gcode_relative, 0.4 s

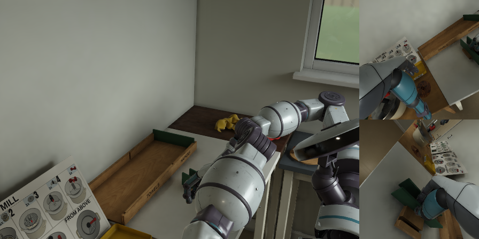R 596 -216 901, 33 -11 -94, 31 95 0, 2, tips 21 46 152, 29 68 154, 6 69 154. L 471 164 1089, -1 0 -100, -100 0 1, 119, tips 21 14 152, 30 -130 154, 6 -130 154. Base. Camera 140 1116 1803, 39 -83 -41, -90 -43 1

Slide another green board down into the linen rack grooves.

T1 G91 G1 X6.6 Y-4.5 Z47.6 A0.0 B0.0 C0.0 S0.0
